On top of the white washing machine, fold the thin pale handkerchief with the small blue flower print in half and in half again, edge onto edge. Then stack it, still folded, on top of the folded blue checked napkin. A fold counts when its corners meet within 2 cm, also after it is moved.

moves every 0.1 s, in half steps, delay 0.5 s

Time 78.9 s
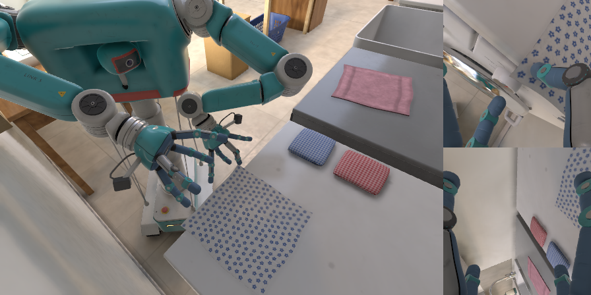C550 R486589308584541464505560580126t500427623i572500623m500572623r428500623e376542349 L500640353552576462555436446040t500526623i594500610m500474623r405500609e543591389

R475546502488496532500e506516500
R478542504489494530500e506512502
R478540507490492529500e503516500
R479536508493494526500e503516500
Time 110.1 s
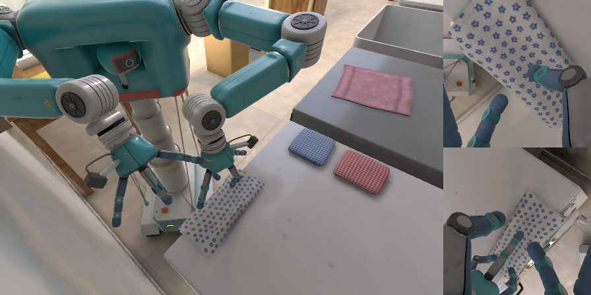C550 R466600304544581461456557569041t500473625i595500610m500527625r405500610e373559346 L494628329515598489579481442032t500523623i596500608m500477623r404500609e542562379

Rt500499499 Li502500498r498500498
Li495500504r506500505
Li486500510r514500510
Li487500510r514500510
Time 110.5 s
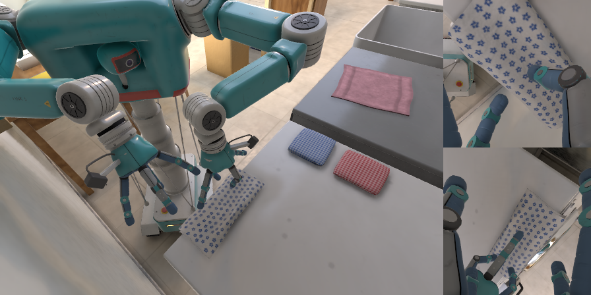C550 R466600304544581461456557569122t500432626i576500622m500567626r424500622e373559346 L494628329515598489579481442032t500523623i596500608m500477623r404500609e542562379

Li493500505r514500509
Lr513500507
Li499500500
hold
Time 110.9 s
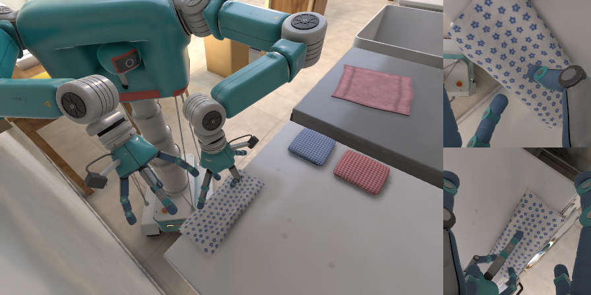C550 R466600304544581461456557569126t500427623i573500623m500573624r427500623e373559346 L494628329515598489579481442032t500523623i596500609m500477623r404500609e542562379

hold
Li503500498
Li505500497
hold
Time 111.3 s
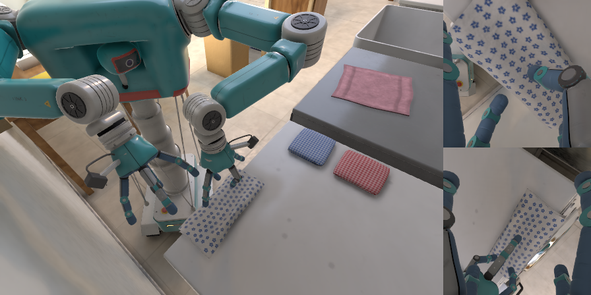C550 R466600304544581461456557569126t500427623i573500623m500573624r427500623e373559346 L494628329515598489579481442032t500523623i583500619m500477623r419500620e542562379

hold
R497470492500504500500 L501500496503502505500i503500498
R495440482500506500500 L505504488508504512500i502500499
R495418482500502500500 L504512480511506515500
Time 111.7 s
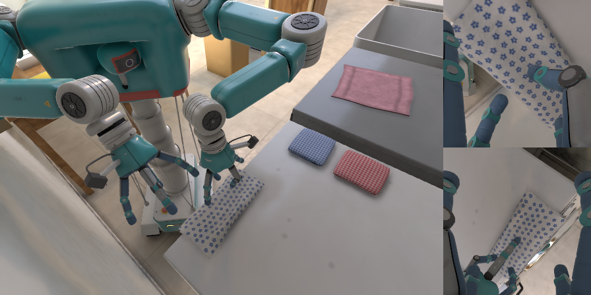C550 R466600304544581461456557569126t500427623i573500623m500573624r427500623e373559346 L494628329515598489579481442032t500523623i578500621m500477623r427500623e542562379

R495412485501496498500 L501518474511508515500
R491404489501494498500 L495522472509508514500i500500499
R490402496501492498500 L491526474508506509500i499500500
R493410502501490498500 L492526482505502504500i497500501
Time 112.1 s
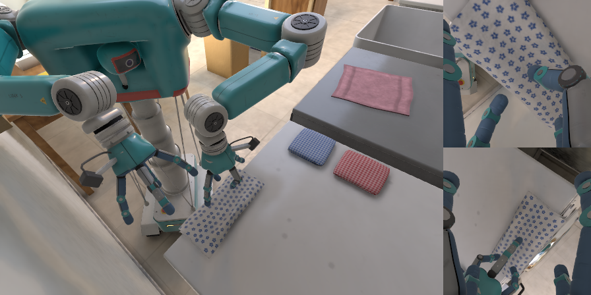C550 R466595303543581460458557570126t500427623i573500623m500573624r427500623e373558346 L495628328512599491579485440032t500523623i581500620m500477623r427500623e542562380

R495426503500490500500 L494524489i493500503
R497456503 L497512495499500502500i493500503
hold
R500496503
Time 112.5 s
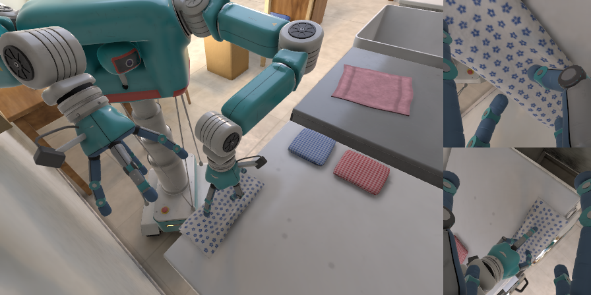C550 R464576300545581462456557570126t500427623i573500623m500573624r427500623e375549347 L494633322502600499576498435032t500523623i581500620m500477623r427500623e541566378

hold
L500498503
R500498503 L500506503
L500514503
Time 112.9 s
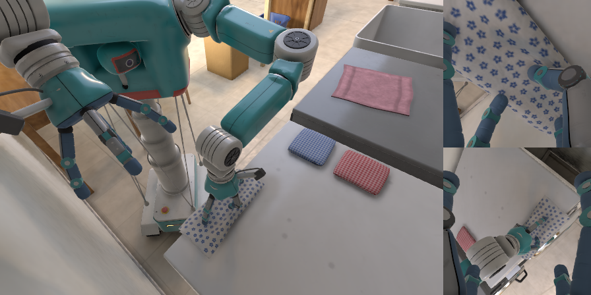C550 R463564300547581465453557567126t500427623i573500623m500573624r427500623e376541349 L493638319500600500576500435032t500523623i575500622m500477623r427500623e538569375

L499514502
L499508502
L499502502
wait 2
L502498501
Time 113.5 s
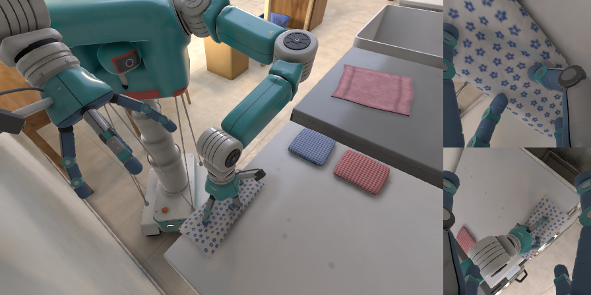C550 R464564300547581465453557567126t500427623i573500623m500573624r427500623e376541349 L493639320500600500576500435032t500523623i573500623m500477623r427500623e538570375

L502502501
L500506503
L499508502
L499510502
L504510498
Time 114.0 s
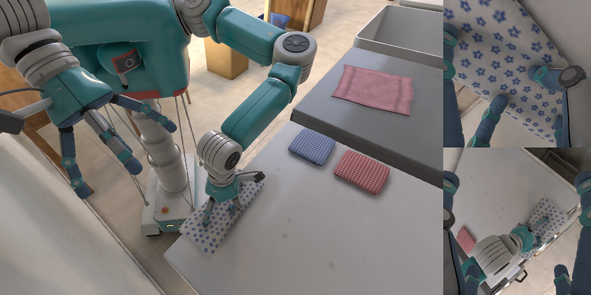C550 R464564300547581465453557567126t500427623i573500623m500573624r427500623e376541349 L493641320500600500576500435032t500523623i573500623m500477623r427500623e538571375

L511510494
L516508488
L522508484
L525508484
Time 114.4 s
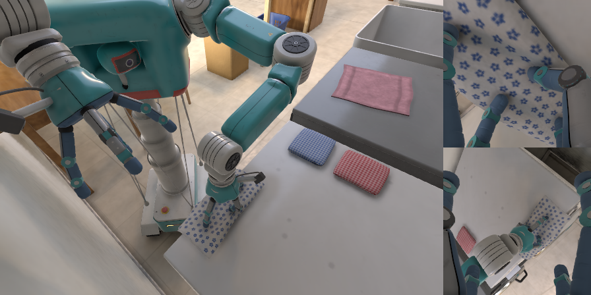C550 R463564300547581465453557567126t500427623i573500623m500573624r427500623e376541349 L493642319500600499576499435032t500523623i574500623m500477623r427500623e538571375

L527508484
L531508482
L536508484
L540510485
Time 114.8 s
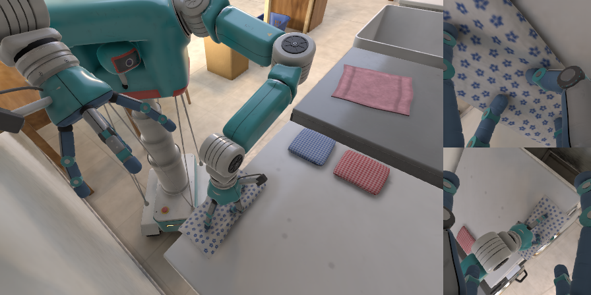C550 R463564300547581465453557567126t500427623i573500623m500573624r427500623e376541349 L495642318500600500576500435030t500520622i574500623m500477622r427500623e537572375

L543510487
L546510490
L545510491
L531510498
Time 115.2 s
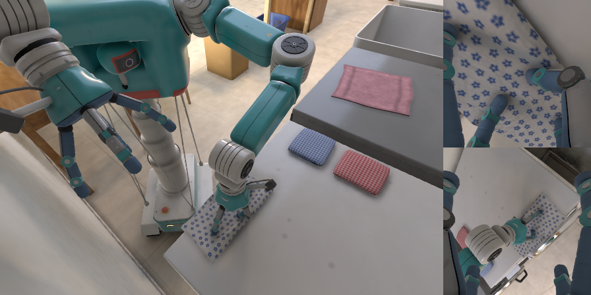C550 R463564300547581465453557567126t500427623i573500623m500573624r427500623e376541349 L499642315500600500576500435030t500520622i574500623m500477622r427500623e537572375

L514510502
hold
hold
L507510504500502500500
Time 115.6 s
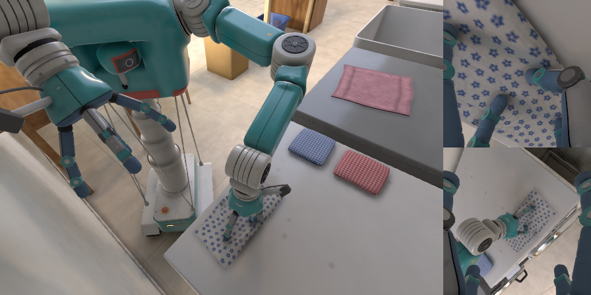C550 R463564300547581465453557567126t500427623i573500623m500573624r427500623e376541349 L507642311500600500576500435030t500520622i574500623m500477622r427500623e537572375

L514510505500512500500
L522510506498522499500
L523510507498528499500
L525510508500532500500
L527510508500534500500
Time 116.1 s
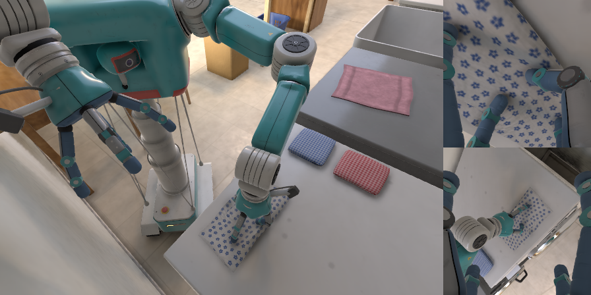C550 R463564300547581465453557567126t500427623i573500623m500573624r427500623e376541349 L511642310500600500576500435030t500520622i574500623m500477622r427500623e538571375

L527512508500534500500
L526512510500534500500
L526510513500536500500
L526510513500536500500
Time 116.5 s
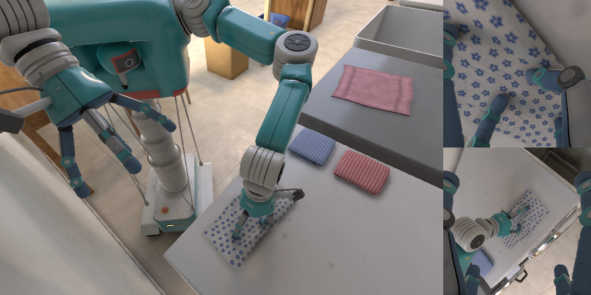C550 R463564300547581465453557567126t500427623i573500623m500573624r427500623e376541349 L513642310500600499568499427029t500520622i574500623m500478622r427500623e539571377

L525512514500536500500
L522512517500538500500
L522510517500538500500
L521510519502538501500
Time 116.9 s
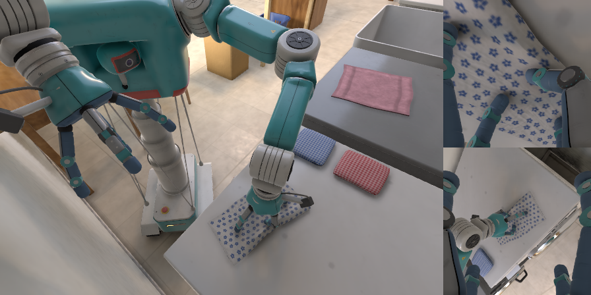C550 R463564300547581465453557567126t500427623i573500623m500573624r427500623e376541349 L517642311500600500548500412028t500520622i574500622m500479622r427500623e541571378

L517512520502538501500
L516512522502538501500
L514512523503538500500
L513512525503536500500
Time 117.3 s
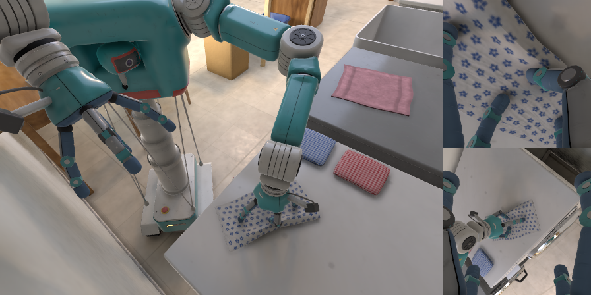C550 R463564300547581465453557567126t500427623i573500623m500573624r427500623e376541349 L522642313501600499519499402029t500521623i574500623m500480622r427500623e543570381

L510512528503536500500
L509512529503536500500
L507512528503534500500
L503512524503532500500
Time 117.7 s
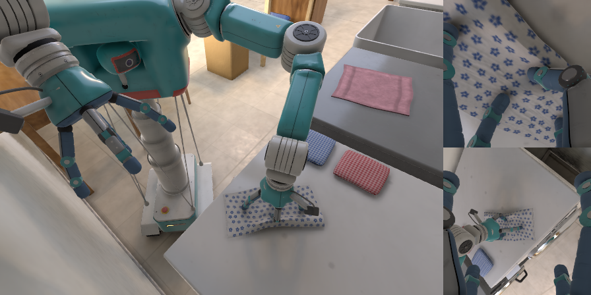C550 R463564300547581465453557567126t500427623i573500623m500573624r427500623e376541349 L525642316500600499491499400029t500523623i574500623m500480622r427500623e545569384

L500512518503532500500
L495512514503532500500
L492512515503528500500
L488512519503518500500
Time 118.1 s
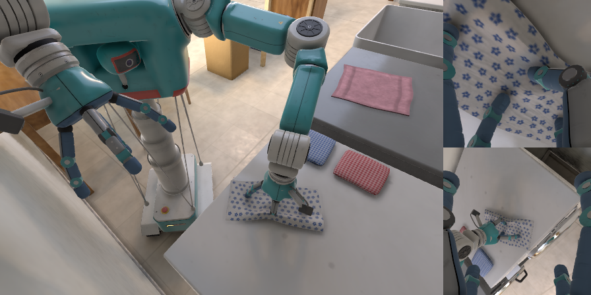C550 R463564300547581465453557567126t500427623i573500623m500573624r427500623e376541349 L527642320500600498468499405029t500523623i573500623m500480622r427500623e548568388

L484512521
L481512521
L481512521
L486512519
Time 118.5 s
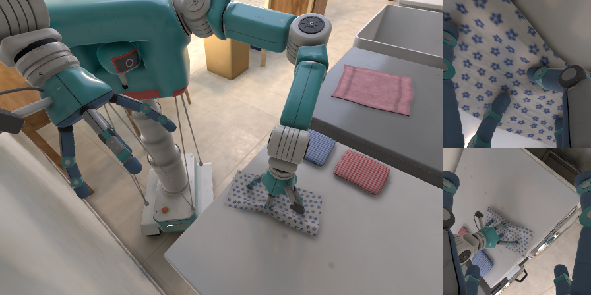C550 R463564300547581465453557567126t500427623i573500623m500573624r427500623e376541349 L527642323500600498444498417028t500522623i574500623m500481622r427500623e549567390

L488512516
hold
hold
hold
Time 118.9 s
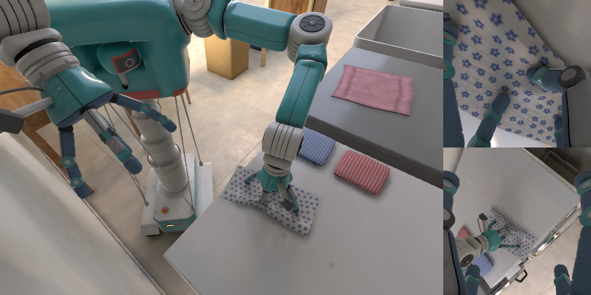C550 R463564300547581465453557567126t500427623i573500623m500573624r427500623e376541349 L524642325500600499438499422028t500521623i574500623m500480622r427500623e550567391

L496512510
L494512513
L492512512
L494510510
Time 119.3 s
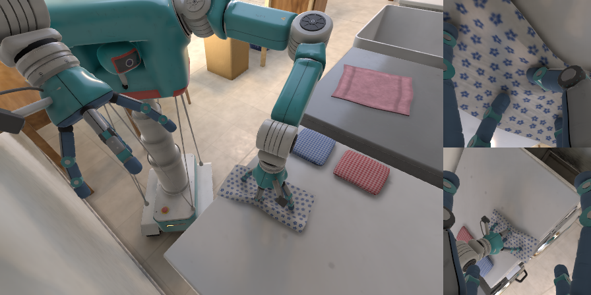C550 R463564300547581465453557567126t500427623i573500623m500573624r427500623e376541349 L522642327500600498438499422028t500521623i574500623m500480622r427500623e550567392

L495500509
L499486507503498500500
L499466504501488498500
L497452503500480500500
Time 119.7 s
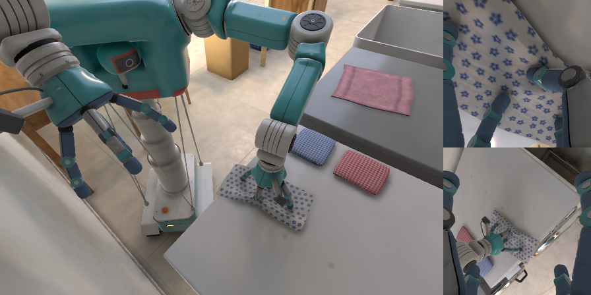C550 R463564300547581465453557567126t500427623i573500623m500573624r427500623e376541349 L522642328500600498438499422028t500521623i574500623m500481622r427500623e550567392

L499464504500486500500
hold
hold
L499498502
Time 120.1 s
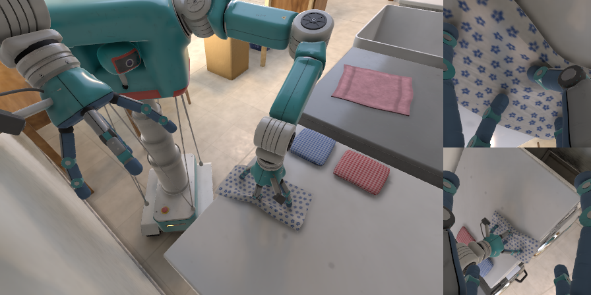C550 R464564300547581465453557567126t500427623i573500623m500573624r427500623e376541349 L521640329500600500439500421031t500522623i574500623m500478623r427500623e551566392

hold
Lt500502500i510500495m500498500r490500495
L492494509496480502500t500510500i518500489m500490500r481500489
L478488518493454505500t500510500m500490500r482500489
